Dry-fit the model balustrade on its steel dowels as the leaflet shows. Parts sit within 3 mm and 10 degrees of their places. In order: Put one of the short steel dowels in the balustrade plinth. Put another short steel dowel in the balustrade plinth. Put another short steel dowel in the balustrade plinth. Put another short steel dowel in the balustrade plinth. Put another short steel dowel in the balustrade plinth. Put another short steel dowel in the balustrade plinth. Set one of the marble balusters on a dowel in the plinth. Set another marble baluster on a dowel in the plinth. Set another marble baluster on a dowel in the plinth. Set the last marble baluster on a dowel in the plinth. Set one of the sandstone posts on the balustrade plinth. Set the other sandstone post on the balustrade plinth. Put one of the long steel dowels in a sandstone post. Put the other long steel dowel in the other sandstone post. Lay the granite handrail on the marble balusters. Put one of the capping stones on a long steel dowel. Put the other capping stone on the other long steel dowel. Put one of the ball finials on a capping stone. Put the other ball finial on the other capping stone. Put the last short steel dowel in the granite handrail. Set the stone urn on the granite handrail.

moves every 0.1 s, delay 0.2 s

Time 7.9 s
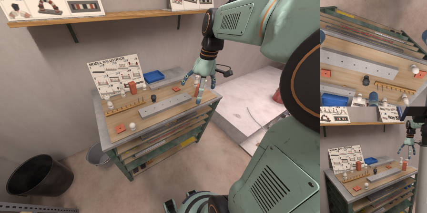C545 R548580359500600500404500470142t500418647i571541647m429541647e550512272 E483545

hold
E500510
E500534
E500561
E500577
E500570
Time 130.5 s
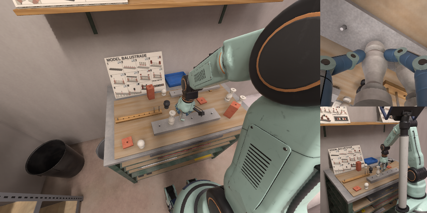C549 R539637351502600508403504475034t500478647i522513646m477514646e548515283 E486550

hold
R501500500499500501500
R502500499
R502499499499500502500
Rt501508497i490496497
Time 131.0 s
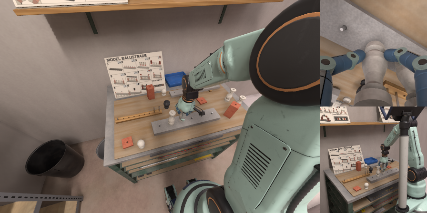C549 R539637351501600507403503475034t500478647i522513646m477514646e548515283 E486550

R502499500499500501500
hold
hold
hold
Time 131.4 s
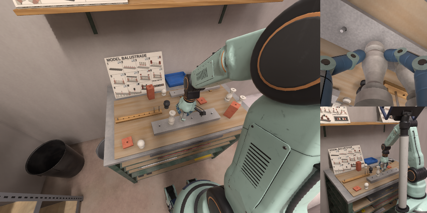C549 R540637350499600506403501475034t500478647i521513647m477514646e548515283 E486550

R499501499
R499502498
R500503499
R501503500
R501503500
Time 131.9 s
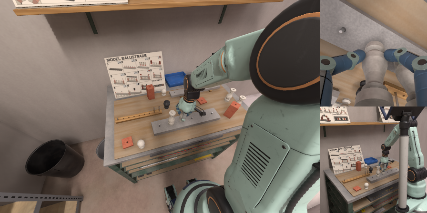C549 R539637350499600506403501475034t500478647i521513647m477514646e548515283 E486550

R500503499
hold
hold
Rt501508497i489495496
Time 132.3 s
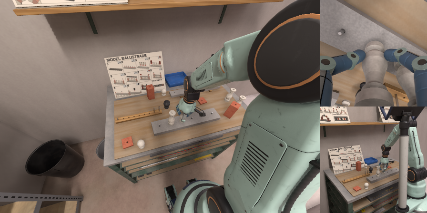C549 R540639350499600506403501475034t500478647i521513647m477514646e548516284 E486550

hold
R500500500
R500501500
R500502500
R500503500
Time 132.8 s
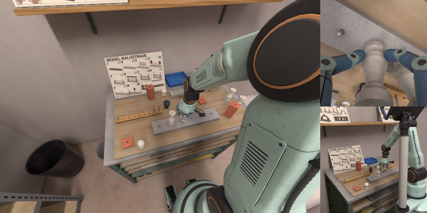C549 R539639350499600506403501475034t500478647i521513647m477514646e548516284 E486550

R500503501
R500503501
R500502500
hold
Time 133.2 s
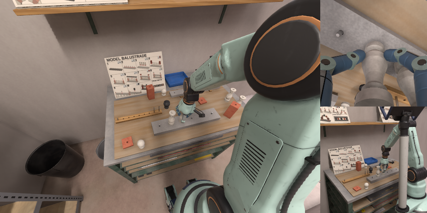C549 R539641350499600506403501475034t500478647i521513647m477514646e548516286 E486550

R500501499
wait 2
R500502500t500504498i495497498m506497498
Rt500499500i499500500m501500500
Rt500498500i502501500m498501500
